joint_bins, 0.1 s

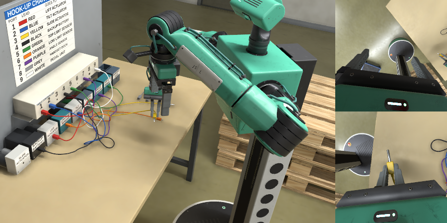R joints 41 71 -61 140 70 -70 -9, 365 -228 966, 9 33 -94, 96 -29 -1, 15. L joints 131 52 -94 95 119 -115 48, 505 318 1404, 0 0 -100, 0 -100 0, 110. Torso joints 718. Base. Camera 753 1182 1968, -25 -79 -56, -96 25 8

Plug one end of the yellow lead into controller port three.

132 117 130 124 121 119 153 0 128 128 128 128 128 128 128 255 128 128 128 128
